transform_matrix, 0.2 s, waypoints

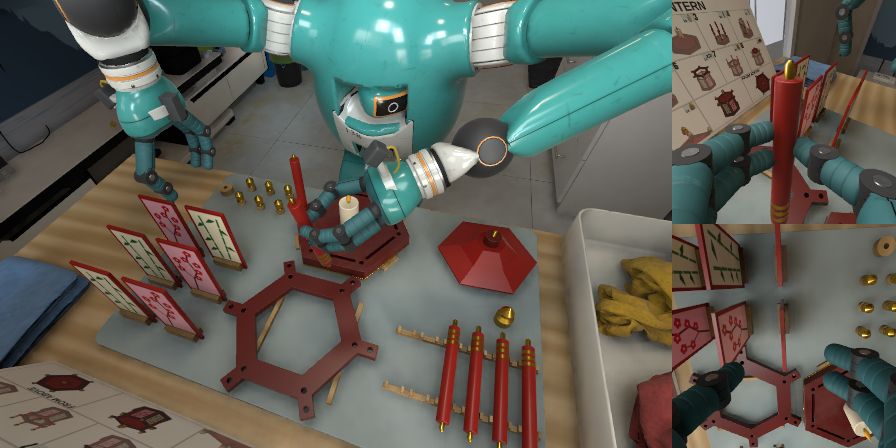R 552 -177 1021, 0 0 -100, -100 0 0, 60, tips 0 -39 145, 12 38 147, -12 38 147. L 575 37 996, 46 -81 -36, -86 -50 3, 11, tips 0 15 145, 12 -14 146, -12 -14 146. Base. Camera 848 190 1340, -62 -27 -74, -33 94 -7
right matrix: 0.005 -1.000 -0.003 0.552 -1.000 -0.005 -0.003 -0.177 0.003 0.003 -1.000 1.021; gripper: 0.060; thumb: 0.000 -0.039 0.145; index: 0.012 0.038 0.147; middle: -0.012 0.038 0.147
left matrix: 0.208 -0.863 0.461 0.575 -0.293 -0.504 -0.812 0.037 0.933 0.034 -0.358 0.996; gripper: 0.011; thumb: 0.000 0.015 0.145; index: 0.012 -0.014 0.146; middle: -0.012 -0.014 0.146
base: 0.000 0.000 0.000

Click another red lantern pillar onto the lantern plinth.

right matrix: 0.005 -1.000 -0.003 0.552 -1.000 -0.005 -0.003 -0.177 0.003 0.003 -1.000 1.020
left matrix: 0.149 -0.908 0.391 0.563 -0.268 -0.418 -0.868 0.026 0.952 0.024 -0.306 0.998; gripper: 0.000; thumb: 0.000 -0.010 0.132; index: 0.012 0.007 0.137; middle: -0.012 0.006 0.137
